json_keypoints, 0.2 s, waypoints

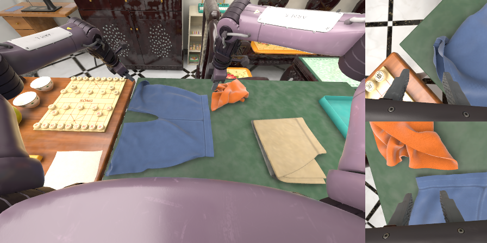R 610 -131 911, 20 0 -98, -98 0 -20, 44. L 705 330 872, 38 -16 -91, -73 -66 -19, 55. Base. Head 2 58. Camera 126 4 1319, 53 2 -85, 4 -100 0
{"right": {"points": [585.8, -131.4, 1028.6, 641.9, -131.2, 917.8, 578.8, -131.1, 904.6]}, "left": {"points": [659.9, 349.3, 981.7, 677.7, 305.8, 865.2, 732.2, 354.8, 879.1]}, "base": [0.0, 0.0, 0.000], "head": [0.037, 1.004]}

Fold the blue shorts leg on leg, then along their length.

{"right": {"points": [585.7, -131.3, 1028.7, 641.7, -131.1, 917.8, 578.8, -131.0, 904.6]}, "left": {"points": [667.5, 351.0, 978.6, 685.6, 307.9, 862.2, 743.9, 349.1, 879.1]}, "head": [0.038, 1.004]}
